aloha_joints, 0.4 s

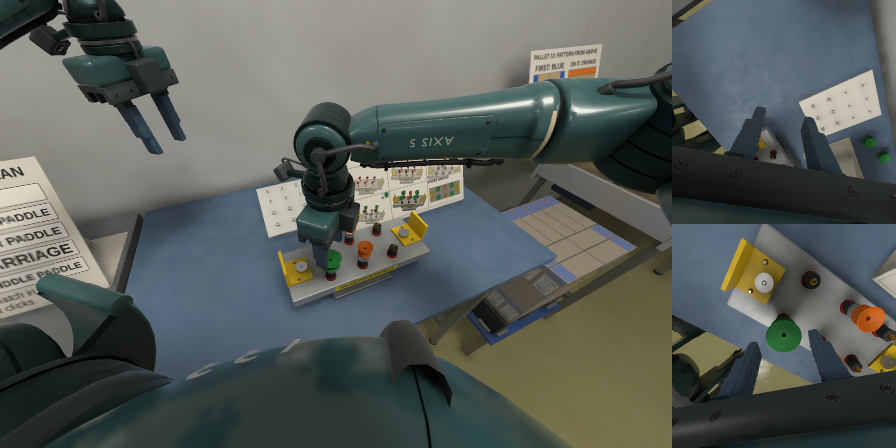R joints 105 -1 -97 96 -76 81 13, 346 97 1015, 2 1 -100, 99 -13 2, 54. L joints 129 72 -103 100 -73 112 117, 390 399 1163, 0 0 -100, 100 -4 0, 41. Torso joints 410. Base. Head 15 46. Camera 107 21 1339, 67 18 -72, 26 -97 0
[2.256, 1.260, -1.798, 1.739, -1.283, 1.955, 2.044, 0.38, 1.839, -0.023, -1.700, 1.672, -1.334, 1.411, 0.222, 0.49, 0.410, 0.000, 0.000, 0.000, 0.262, 0.803]

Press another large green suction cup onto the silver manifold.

[2.256, 1.260, -1.798, 1.739, -1.283, 1.955, 2.044, 0.38, 1.864, -0.020, -1.671, 1.662, -1.305, 1.441, 0.212, 0.49, 0.410, 0.000, 0.000, 0.000, 0.262, 0.803]
